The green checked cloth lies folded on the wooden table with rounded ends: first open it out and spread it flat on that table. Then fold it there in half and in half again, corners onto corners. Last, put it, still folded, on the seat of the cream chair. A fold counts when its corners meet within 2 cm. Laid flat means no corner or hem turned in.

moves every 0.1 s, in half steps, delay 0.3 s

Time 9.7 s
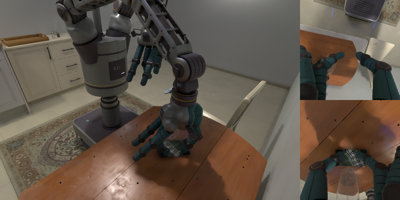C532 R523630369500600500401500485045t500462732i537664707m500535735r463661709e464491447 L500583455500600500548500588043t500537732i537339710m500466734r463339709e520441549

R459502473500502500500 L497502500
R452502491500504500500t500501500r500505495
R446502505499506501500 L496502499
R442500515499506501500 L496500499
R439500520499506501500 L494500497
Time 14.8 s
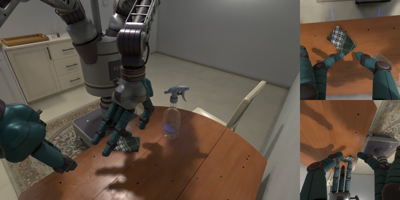C532 R428605337527591532420503559055t500457732i537664707m500541735r463661710e401489415 L482617384500600500572500569043t500537732i537339710m500466734r463339709e491501492

L480550508500502500500t500500501i500494494m500499500r500494494
L487548507i500494494m500499500r500494494
L496538504
L500528503i500496496
R501500504 L500516503
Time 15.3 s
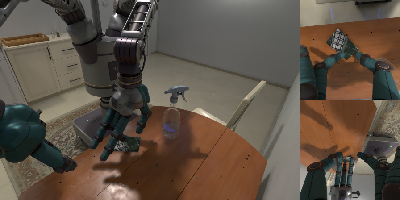C532 R428605337527591532420503560055t500457732i537664707m500541735r463661710e401489415 L477626385500600501573499568040t500536732i537341711m500468734r463341711e489506490

L500506503i500496496
Li500496496
Li500496496
Li500496496
L500502503t500500499i500492493
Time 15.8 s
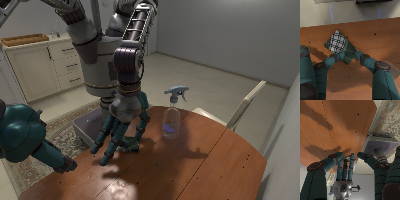C532 R429605337527591532420503560055t500457732i537664707m500541735r463661710e401489415 L477631385500600501573499568041t500536732i537344714m500467734r463341711e489508490

L500500503i500491492
L500498503501500499500
L499496501t500496500m500504500r500495496
L494498500500500497500
R499498504 Lm500505500
L494500500t500496500
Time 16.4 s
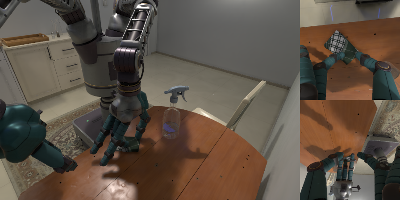C532 R429605337527591532420503560055t500457732i537664707m500541735r463661710e401489415 L477630385501600501573499568040t500536731i537341711m500467734r463340710e488509489

Lt500491497i500498498m500514495r500502502
L496500499t500482494i500502502m500528489r500507506
L496500501t500480493i500508506m500530488r500510509
Lt500505503i500494494m500488505r500497497
L500500503500500500500i500491492
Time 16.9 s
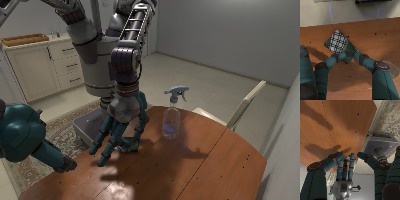C532 R428605337527591532420503560055t500457732i537664707m500541735r463661710e401489415 L477630384502600501573498568020t500528730i537342712m500479732r463337708e486509489

Lt500511504
L500500503
hold
hold
L500498503
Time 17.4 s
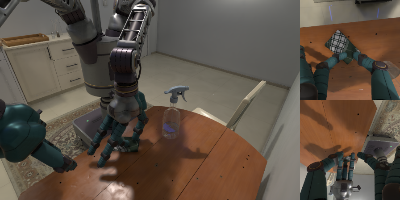C532 R428605337527591532420503560055t500457732i537664707m500541735r463661710e401489415 L476630384501600502573498568026t500528731i537336707m500474734r463336707e486510488

L500494503t500503500m500497500
L501494504499500501500t500507500m500493500
L501496507
L504500507
L501502507
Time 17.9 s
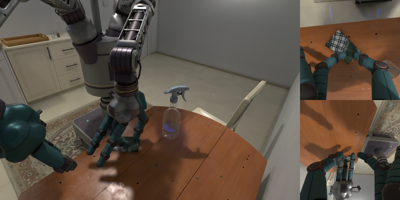C532 R428605337527591532420503559055t500457732i537664707m500541735r463661710e401489415 L476629383501600501573498568036t500534732i537336706m500469734r463336706e486509489

hold
L499502504
L500502503
L500504503
hold
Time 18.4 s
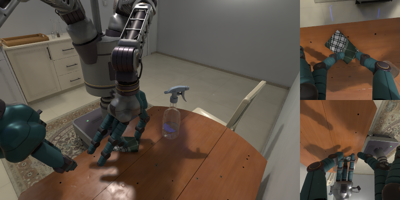C532 R428605337527591532420503560055t500457732i537664707m500541735r463661710e401489415 L477630384501600501573499568042t500536732i537336706m500466734r463336706e487508489

Lt500498500m500502500
Li500503502m500504499r500503502
L497502503i500501500m500502500r500501500
L496502501i500500499m500502500r500499500
L494500500t500497499i500505505m500504499r500504504
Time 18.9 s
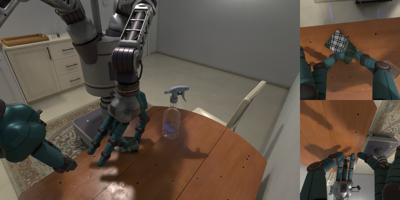C532 R429605337527591532420503559055t500457732i537664707m500541735r463661710e401489415 L477630384501600501573499568038t500535732i537338708m500469734r463338708e487509489

Lt500501500i500498499m500499500r500499500
L497500500t500498499i500501501m500503499r500502501
Lt500496499i500508506m500505499r500507505
L497500500t500499501i500498498m500500501r500499499
Lt500497501m500501501r500492493
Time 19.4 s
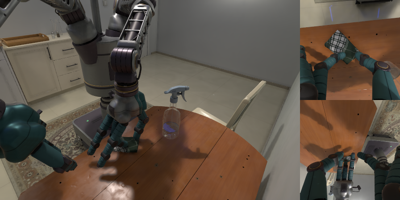C532 R428605337527591532420503560055t500457732i537664707m500541735r463661710e401489415 L476630383501600501573499568034t500534731i537339709m500471733r463340711e486510488

Lt500501501i500494495m500499501
Lt500497499i500503502m500505499r500496497
Lt500499500i500499500m500501500r500496496
Lt500497499i500502502m500504499r500499499
Lt500499501i500497498m500499501r500497497
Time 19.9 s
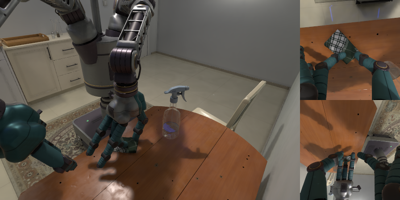C532 R428605337527591532420503560055t500457732i537664707m500541735r463661710e401489415 L475630383501600501573499568030t500532732i537338708m500473734r463339710e485510488

L500500503501500499500t500499500i500499500m500502500r500500499
L499500504503500497500i500498498m500500501r500499499
L497502503503500497500t500499500i500501500m500502500
L497502500t500496499i500505504m500505498r500505504
L497502500500500497500t500497500i500499499m500501500r500499500
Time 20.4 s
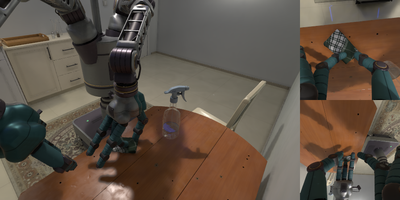C532 R428605337527591532420503560055t500457732i537664707m500541735r463661710e401489415 L475630383502600502573497568026t500530732i537337707m500475734r463336707e484511488

L494500500t500499500i500499499m500502500r500499500
L494498500t500497499i500504503m500505499r500504503
Lt500495498i500510508m500509497r500510508
L497500500t500494498i500510508m500508497r500513511
L497500500t500497499i500510508m500504499r500508506
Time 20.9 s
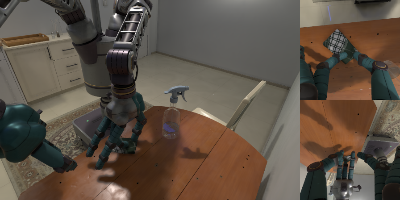C532 R429605337527591532420503559055t500457732i537664707m500541735r463661710e401489415 L474630382503600503573496568020t500527731i537339709m500479734r463338708e481512487

L494500500t500503502i500493494m500494503r500492494
L497500500t500500502i500487490m500494503r500483485
Lt500499502i500488490
L500500503t500500501i500496497m500501500r500491492
Lt500497499i500506505m500507498r500503502
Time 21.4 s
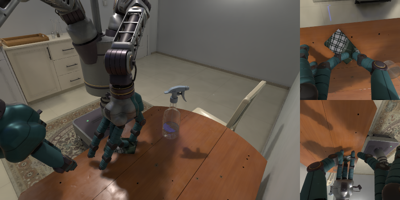C532 R428605337527591532420503560055t500457732i537664707m500541735r463661710e401489415 L474630381503600503573496568015t500524731i537341711m500482734r463346715e480513486

Lt500495498i500510508m500511497r500509508
Lt500499500i500498498m500498501r500498498
Lr500494495
hold
hold
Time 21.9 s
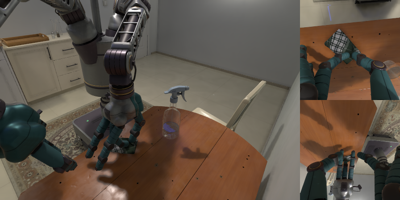C532 R428605337527591532420503560055t500457732i537664707m500541735r463661710e401489415 L474630381503600503573496568004t500521731i537343712m500488732r463343712e479514486

hold
L499502504t500496500m500504500
L497502503
L496502501t500495500m500504500
L497500500t500495500m500504500
L496502501m500504500
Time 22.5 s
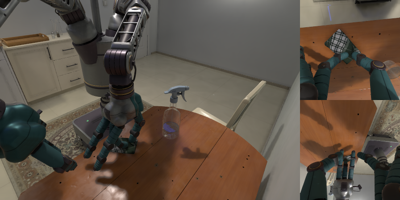C532 R428605337527591532420503560055t500457732i537664707m500541735r463661710e401489415 L473631381503600503573496568006t500519732i537336707m500485734r463336707e479514486

L496502501t500495500m500504500
L496502501t500495500m500505500
Lt500495500
Lt500495500m500505500
Lt500499499m500502499
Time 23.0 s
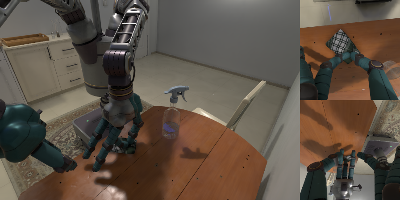C532 R428605337527591532420503560055t500457732i537664707m500541735r463661710e401489415 L473631380503600503573496568000t500513732i537336707m500489735r463336707e478515486

Lt500488495i500505504m500518492r500504504
Lt500478489i500510508m500533482r500509508
Lt500470485i500510508m500544475r500510508
Lt500471485i500510508r500510508
Li500510507m500543475r500510508
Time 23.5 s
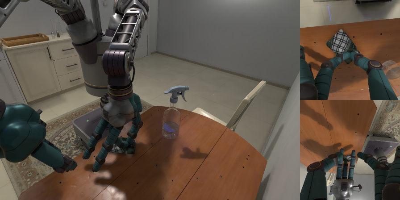C532 R428605337527591532420503560055t500457732i537664707m500541735r463661710e401489415 L473631380503600503573496568000t500512732i537343712m500490735r463342712e477515486

Lt500474487m500540477r500507505
L501500504499500501500t500490493i500498498m500521488r500499499
Lt500511498i500487490m500493497r500488490
Lt500518500i500485489m500480500r500483487
L500500506499500501500t500521501i500489492m500479501
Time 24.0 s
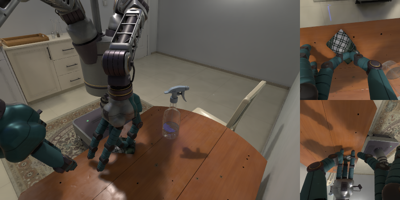C532 R428605337527591532420503559055t500457732i537664707m500541735r463661710e401489415 L473631380503600503573496568000t500512731i537351718m500490734r463351719e478515486

Lt500515502i500494495m500485502
L503500506497500503500t500509501m500492501
Lt500506501
L503500506m500497501
L501500507499500501500m500497501
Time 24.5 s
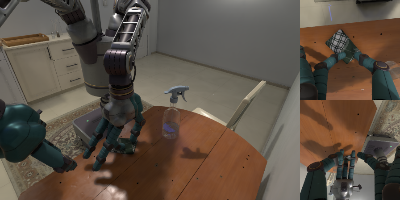C532 R428605337527591532420503559055t500457732i537664707m500541735r463661710e401489415 L473631380502600502573498568033t500532732i537337707m500470734r463336707e480513486

hold
L503500506497500503500
hold
hold
Lt500498499i500502502m500504499r500502501
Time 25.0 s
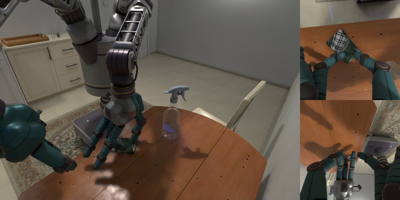C532 R428605337527591532420503559055t500457732i537664707m500541735r463661710e401489415 L473631381501600500573499568038t500534732i537336706m500468735r463336707e483512487

Lt500494498i500509508m500509497r500506505
Lt500492498i500510508m500513496r500510508
Lt500500501i500497498m500498501r500497497
Lt500503502r500494495
Lt500505502
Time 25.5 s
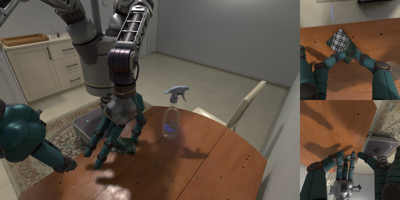C532 R428605337527591532420503560055t500457732i537664707m500541735r463661710e401489415 L473631381500600500573500568027t500531730i537343713m500476732r463342712e483511487

hold
Lt500504501
hold
L500494503501500499500
L500486503t500501500m500501500
L494484497503500497500t500499500
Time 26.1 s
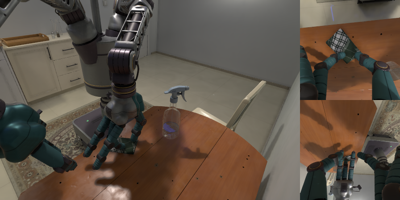C532 R428605337527591532420503560055t500457732i537664707m500541735r463661710e401489415 L473630381500600500573500568035t500534732i537337708m500470734r463336707e483511487

L490488493503500497500
L483498491503500497500t500498500
L486506491501500496500
L489512497m500499500
L496514501
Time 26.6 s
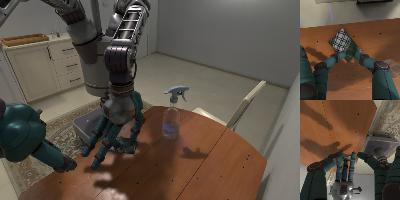C532 R428605337527591532420503560055t500457732i537664707m500541735r463661710e401489415 L471628379502600503573497568034t500533732i537337708m500471734r463336707e477514486

L501510504
L501506504
R500500503
hold
hold
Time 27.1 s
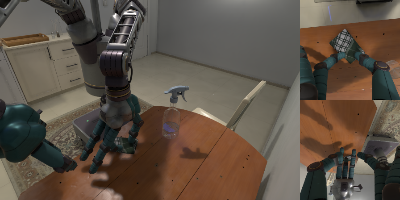C532 R429605337527591532420503560055t500457732i537664707m500541735r463661710e401489415 L471630378503600503573496568034t500533732i537337708m500470734r463336707e474518485

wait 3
L500502506
Lm500500501
hold
hold
L500502506
hold
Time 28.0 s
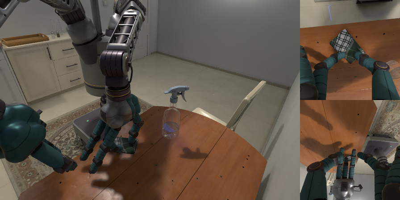C532 R429605337527591532420503559055t500457732i537664707m500541735r463661710e401489415 L471630378503600503573496568034t500533732i537337708m500470735r463336707e474518485

Lt500499500m500502500
L500502506497500497500t500498500
L500502506496500496500t500497500m500503500
L500502506497500494500t500497499i500500499m500504499r500501501
Lt500495498i500503503m500508497r500507506
Lt500493498i500509507m500510497r500510508
Li500510508r500510508
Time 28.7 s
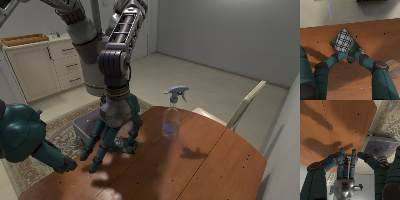C532 R429605337527591532420503559055t500457732i537664707m500541735r463661710e401489415 L471631378505600501573496568029t500530732i537338709m500473734r463336707e476514485

L499498504i500510508m500505499r500510508
Lt500496499i500510507m500504499r500510507
Li500509506r500511507
Lt500497500i500506504m500503500r500511507
Li500508505r500511507
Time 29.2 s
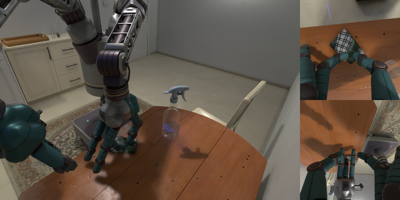C532 R429605337527591532420503560055t500457732i537664707m500541735r463661710e401489415 L471631378506600501573495568012t500523730i537352720m500484731r463351719e475514485

Lt500498500r500511506
Li500504502m500499501r500509505
L500496503t500501501i500499499m500497502r500503501
L500486503i500496497m500496502r500494497
L501482504t500503501i500494496m500496501r500491495
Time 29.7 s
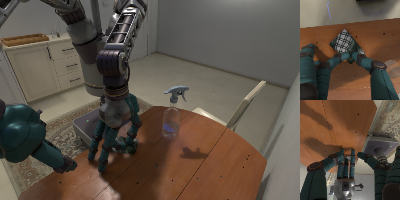C532 R429605337527591532420503560055t500457732i537664707m500541735r463661710e401489415 L471631378506600501573495568006t500520730i537364727m500486732r463369729e475514485

L503484506499500501500t500507501i500486491m500492501r500483489
L506492509t500512501i500480486m500487501r500479486
L507496507t500512501i500482486m500487501r500479485
L506500506i500489491r500485488
L501506504i500494494
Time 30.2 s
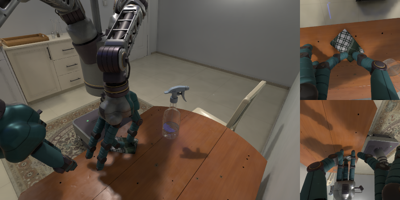C532 R429605337527591532420503559055t500457732i537664707m500541735r463661710e401489415 L471628379505600500573496568023t500527731i537348717m500476734r463351718e477511486

L499512504i500494494
L499514504m500499500
L500512506i500494494
L501508504
L501504504
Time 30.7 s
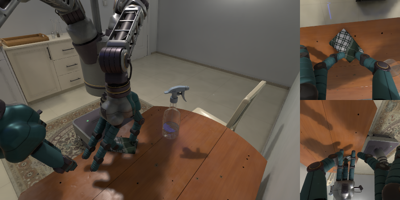C532 R429605337527591532420503560055t500457732i537664707m500541735r463661710e401489415 L472630379505600501573496568039t500535732i537341711m500468735r463336707e477513486

hold
hold
L499494504
L500488506t500503500m500497500
L504488507t500506500m500493500e506504503
L510492510t500506500m500494500
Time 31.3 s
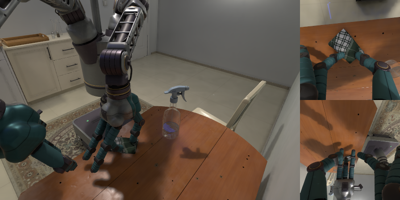C532 R429605337527591532420503560055t500457732i537664707m500541735r463661710e401489415 L472630379505600501573496568039t500535732i537341711m500467734r463336707e477513486

L508500509
L503502506m500499500
L499508504
L499510504499500501500
L500510503
